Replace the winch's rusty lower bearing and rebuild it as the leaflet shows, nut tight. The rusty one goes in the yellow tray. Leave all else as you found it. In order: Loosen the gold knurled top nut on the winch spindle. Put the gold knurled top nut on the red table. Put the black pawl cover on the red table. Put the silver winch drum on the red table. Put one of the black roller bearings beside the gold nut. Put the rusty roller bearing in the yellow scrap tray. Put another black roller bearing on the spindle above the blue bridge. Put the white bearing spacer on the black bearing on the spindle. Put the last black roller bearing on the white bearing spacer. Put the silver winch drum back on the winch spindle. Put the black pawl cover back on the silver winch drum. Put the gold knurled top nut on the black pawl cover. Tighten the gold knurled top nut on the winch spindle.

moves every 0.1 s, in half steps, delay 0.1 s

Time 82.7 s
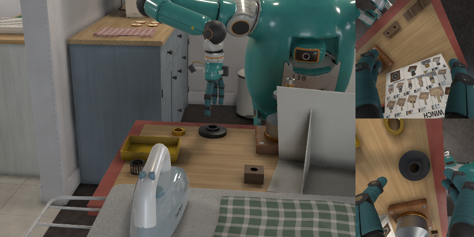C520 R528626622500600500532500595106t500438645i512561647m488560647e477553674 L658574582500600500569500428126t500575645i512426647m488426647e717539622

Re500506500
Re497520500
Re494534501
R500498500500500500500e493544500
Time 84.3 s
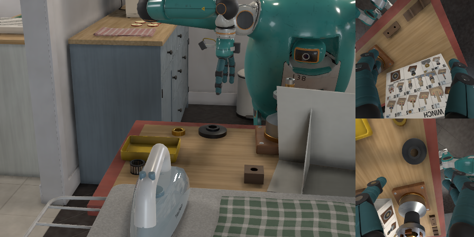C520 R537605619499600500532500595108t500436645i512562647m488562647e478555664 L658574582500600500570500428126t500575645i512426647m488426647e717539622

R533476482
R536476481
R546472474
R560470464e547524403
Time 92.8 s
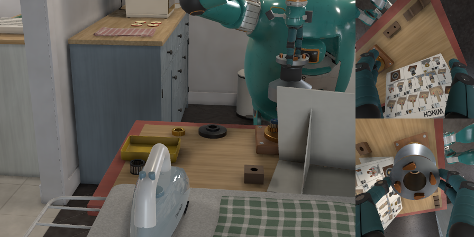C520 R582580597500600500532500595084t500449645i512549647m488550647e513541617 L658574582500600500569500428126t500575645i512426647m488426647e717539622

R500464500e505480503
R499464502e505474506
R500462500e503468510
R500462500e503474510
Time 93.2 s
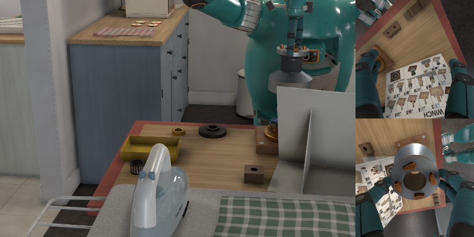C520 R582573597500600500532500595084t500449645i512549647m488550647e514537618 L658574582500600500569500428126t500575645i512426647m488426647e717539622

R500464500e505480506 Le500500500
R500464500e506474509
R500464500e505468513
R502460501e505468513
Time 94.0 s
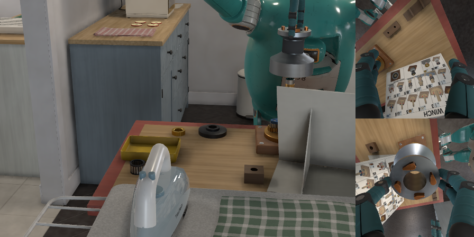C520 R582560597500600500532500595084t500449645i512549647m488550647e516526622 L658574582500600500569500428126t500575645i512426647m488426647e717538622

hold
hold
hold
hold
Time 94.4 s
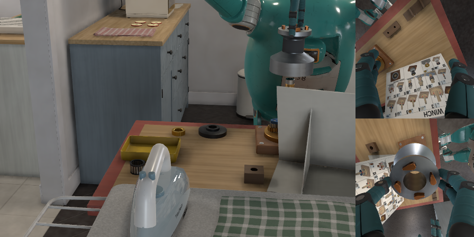C520 R582560597500600500532500595083t500449645i512549647m488550647e516526622 L658574582500600500569500428126t500575645i512426647m488426647e717538622

R487494498
R470494494
R452496488
R440496484
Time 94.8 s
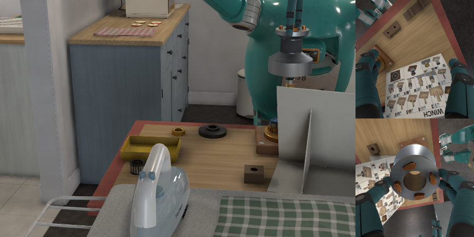C520 R579560597500600500532500595083t500449645i512549647m488550647e514527623 L658574582500600500569500428126t500575645i512426647m488426647e717538622

R436496484e463508528
R437494482e465506529
R438494483e470508525
R438494483e473506525
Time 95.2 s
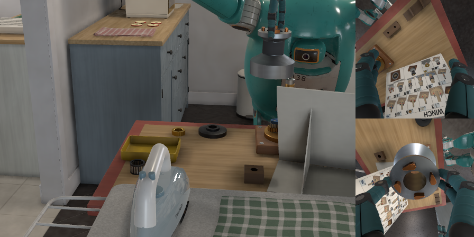C520 R566560593500600500532500595084t500449645i512549647m488550647e506529629 L658574582500600500569500428126t500575645i512426647m488426647e717538622

R438500483
R440502484
R445518488
R449528489
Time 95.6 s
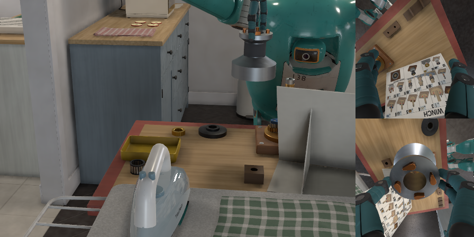C520 R552561589500600500532500595084t500449645i512549647m488550647e500532634 L658574582500600500569500428126t500575645i512426647m488426647e717538622

R449534489
R449534489
R452536488
R454540489
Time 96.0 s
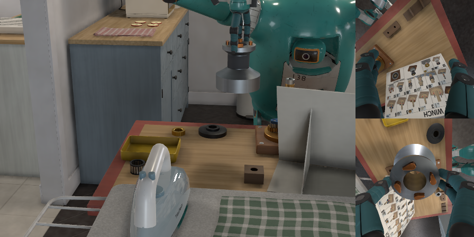C520 R541569586500600500532500595084t500449645i512549647m488550647e494536639 L658574582500600500569500428126t500575645i512426647m488426647e717538622

R465544490
R476548493
R488554496e491506513
R491558499
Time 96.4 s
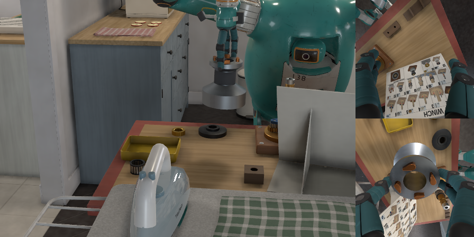C520 R533581583500600500532500595084t500449645i512549647m488550647e490540642 L658574582500600500569500428126t500575645i512426647m488426647e717538622

R494558498
R492560497
R496560499
R500560503
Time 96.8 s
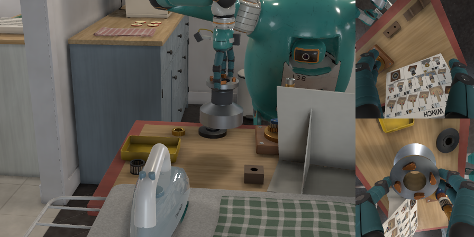C520 R531595583500600500532500595083t500449645i512549647m488550647e489543644 L658574582500600500569500428126t500575645i512426647m488426647e717538622

R502560504
R500558503
R500546500
R500530500
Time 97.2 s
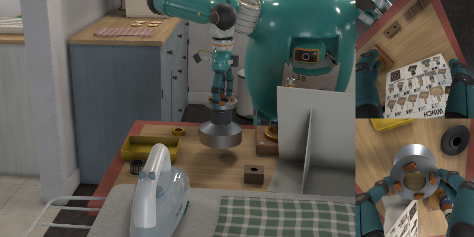C520 R531610583500600500532500595083t500449645i512549647m488550647e487547644 L658574582500600500569500428126t500575645i512426647m488426647e717538622

R500512500
hold
hold
hold
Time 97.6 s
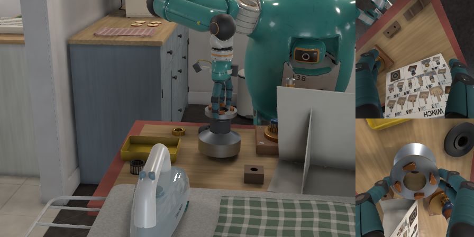C520 R531615583500600500532500595083t500449645i512549647m488550647e487548643 L658574582500600500569500428126t500575645i512426647m488426647e717538622

hold
R500492503
hold
R502492501
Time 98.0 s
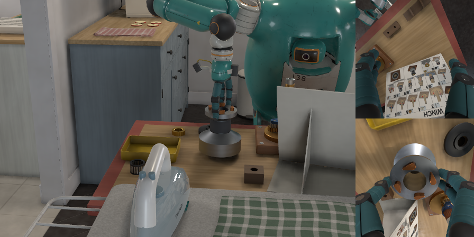C520 R531615583500600500532500595083t500449645i512549647m488550647e487548643 L658574582500600500569500428126t500575645i512426647m488426647e717538622

hold
hold
hold
hold
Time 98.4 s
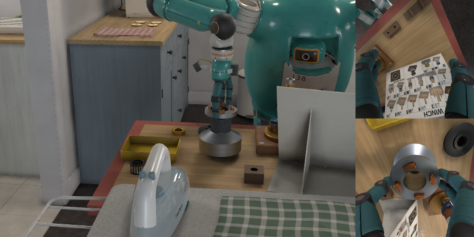C520 R531614583500600500532500595083t500449645i512549647m488550647e487548643 L658574582500600500569500428126t500575645i512426647m488426647e717538622

hold
R500496500
R502498501
R502498501
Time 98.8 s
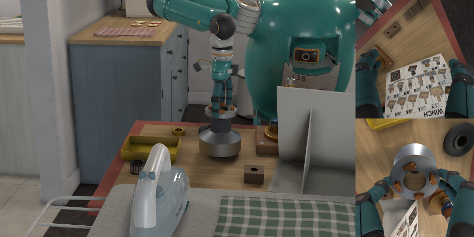C520 R531615583500600500532500595083t500449645i512549647m488550647e487548643 L658574582500600500569500428126t500575645i512426647m488426647e717538622

R502498501
R500498500
R500500500
hold
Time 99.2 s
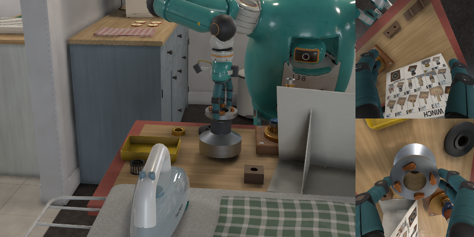C520 R531615583500600500532500595083t500449645i512549647m488550647e487548643 L658574582500600500569500428126t500575645i512426647m488426647e717538622

R502498501
hold
R502498501
R500498500
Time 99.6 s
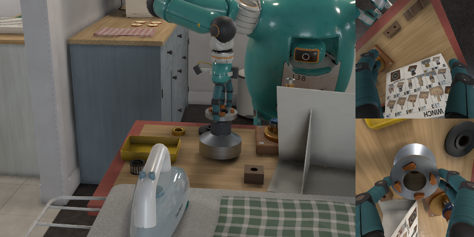C520 R531616583500600500532500595083t500449645i512549647m488550647e487549643 L658574582500600500569500428126t500575645i512426647m488426647e717538622

R500498500
R502498501
R502498501
R502498501
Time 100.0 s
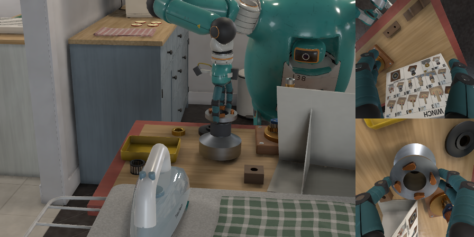C520 R531617583500600500532500595083t500449645i512549647m488550647e487549643 L658574582500600500569500428126t500575645i512426647m488426647e717538622

hold
R502498501
hold
R499498502
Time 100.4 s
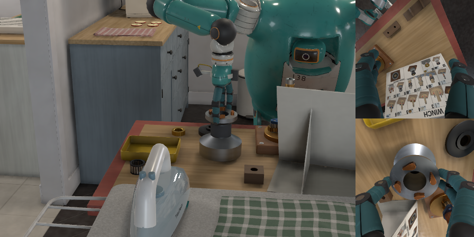C520 R531618583500600500532500595083t500449645i512549647m488550647e487549643 L658574582500600500569500428126t500575645i512426647m488426647e717538622

R499498502
R500500500
R502502501
hold
R500504500
R500494500
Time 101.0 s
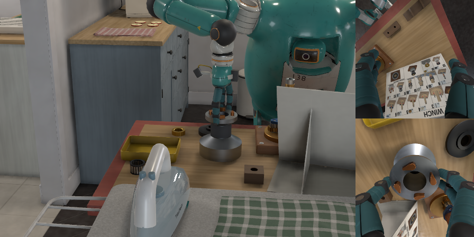C520 R531619583500600500532500595084t500449645i512549647m488550647e487549643 L658574582500600500569500428126t500575645i512426647m488426647e717538622

hold
hold
hold
hold
hold
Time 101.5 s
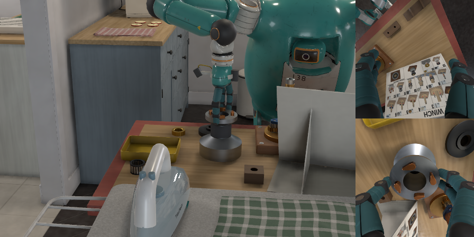C520 R531618583500600500532500595083t500449645i512549647m488550647e487549643 L658574582500600500569500428126t500575645i512426647m488426647e717538622

R500502500t500517500i500487500m500486500
R500504500t500499500i500500501m500500501
Rt500498500i500501500m500501500
Rt500498500i500502500m500502500
Rt500497500i500503500m500503500
Rt500492500i500507500m500508500
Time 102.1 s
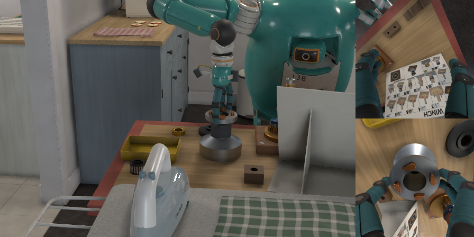C520 R531619583500600500532500595089t500446645i512551647m488552647e487549643 L658574582500600500569500428126t500575645i512426647m488426647e717538622

Ri500509500m500508500
Rt500496500i500506500m500504500
hold
hold
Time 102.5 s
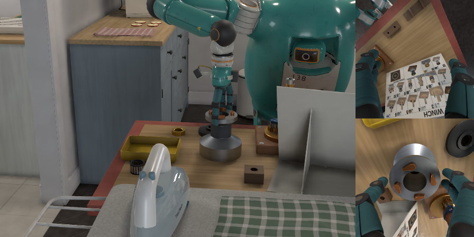C520 R531619583500600500532500595103t500439645i512560647m488560647e487549643 L658574582500600500569500428126t500575645i512426647m488426647e717538622

hold
hold
R500482500
R500462500
R504438501
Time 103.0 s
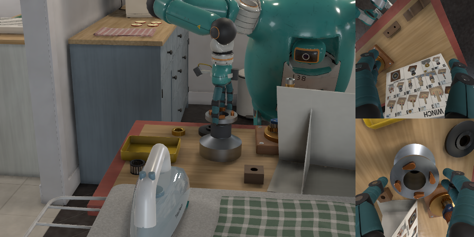C520 R531616583500600500532500595103t500439645i512560647m488560647e487549643 L658574582500600500569500428126t500575645i512426647m488426647e717538622

R509424504
R527428510
R544438514
R552442517
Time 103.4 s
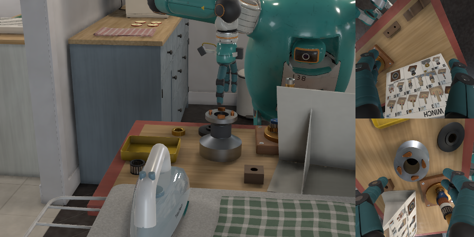C520 R535602585500600500532500595103t500439645i512560647m488560647e488546643 L658574582500600500569500428126t500575645i512426647m488426647e717538622

R553444518
R563456518e521484473
R575472519e528486464
R578480518e533486460
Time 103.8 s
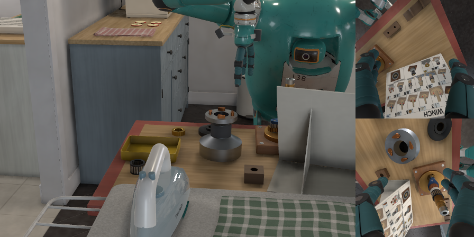C520 R548591589500600499532501595103t500439645i512560647m488560647e492542639 L658574582500600500569500428126t500575645i512426647m488426647e717538622

R578484518
R579486517
R579488517
R580496518
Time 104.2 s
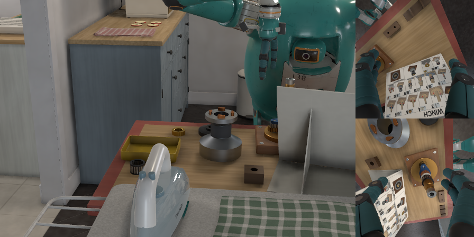C520 R565587593500600500532500595103t500439645i512560647m488560647e499540630 L658574582500600500569500428126t500575645i512426647m488426647e717538622

R577506520
R562508517e539492469
R544506511
R523504506
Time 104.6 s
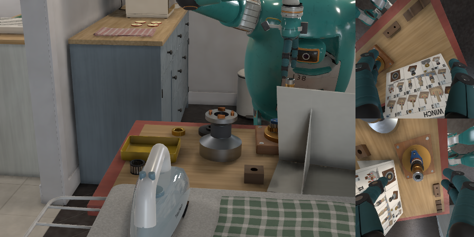C520 R580588597500600500532500595103t500439645i512560647m488560647e509539621 L658574582500600500569500428126t500575645i512426647m488426647e717538622

R508502503
hold
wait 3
R498502499
hold
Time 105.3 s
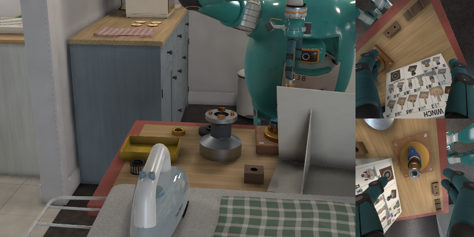C520 R582589597500600500532500595103t500439645i512560647m488560647e511539619 L658574582500600500569500428126t500575645i512426647m488426647e717538622

hold
hold
R500506500t500510500i500493499m500493499
R500514500t500513500i500489499m500489499
R500524500t500511500i500489500m500489500
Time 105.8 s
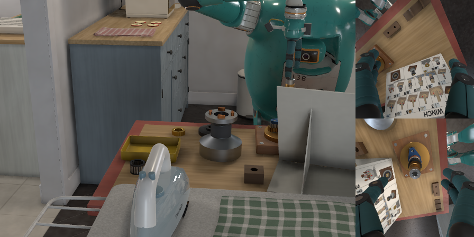C520 R582589597500600500532500595099t500441646i512558647m488558647e511539619 L658574582500600500569500428126t500575645i512426647m488426647e717538622

R500530500t500506500i500487500m500488500
R500534500t500503500i500487500m500487500
R500532500t500504500i500489500m500489500
R500532500t500506500i500495500m500495500
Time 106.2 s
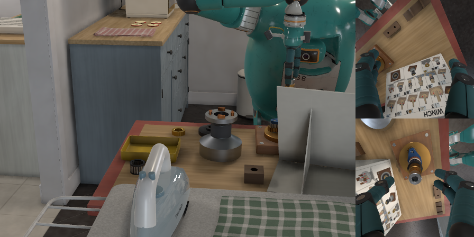C520 R582596597500600500532500595073t500452646i512542646m488543647e511542619 L658574582500600500569500428126t500575645i512426647m488426647e717538622

R500532500t500508500i500497500m500497500
R500532500t500499500i500499500m500499500
R500532500t500505499i500492499m500492499
R502532501t500503500i500499500m500499500
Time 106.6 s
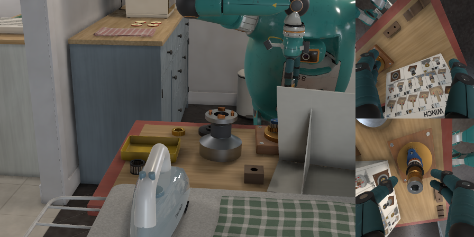C520 R582603597500600500532500595061t500458646i512537646m488537647e510545618 L658574582500600500569500428126t500575645i512426647m488426647e717538622

R502532501t500505500e502508497
R499532502
R497530500
R498526499
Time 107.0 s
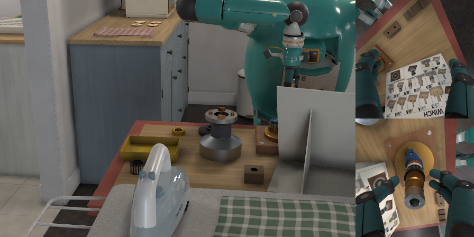C520 R582610597500600500532500595056t500462645i512535646m488535646e510548617 L658574582500600500569500428126t500575645i512426647m488426647e717538622

R501518498
R501508498
hold
hold
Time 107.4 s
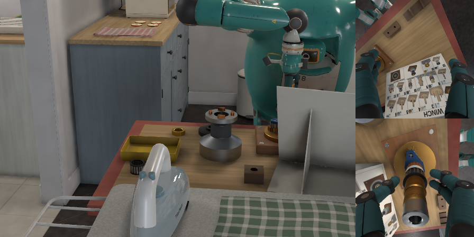C520 R582614597500600500532500595056t500463645i512536646m488536647e510550617 L658574582500600500569500428126t500575645i512426647m488426647e717538622

Rt500504500i500496500m500496500
R500498503t500505500i500495500m500495500
Rt500505500m500495500
Rt500505500i500495500m500495500
Rt500505500i500495500m500495500
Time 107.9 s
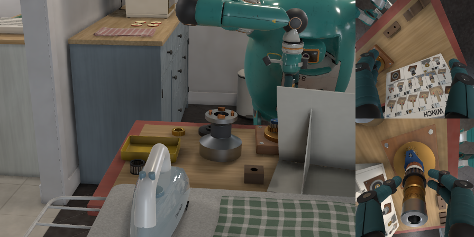C520 R582614598500600500532500595048t500467645i512532646m488532647e510550617 L658574582500600500569500428126t500575645i512426647m488426647e717538622

Rt500505500i500495500m500495500
Rt500505500i500495500m500495500
Rt500500499i500495500m500495500
Rt500499500i500495500m500495500
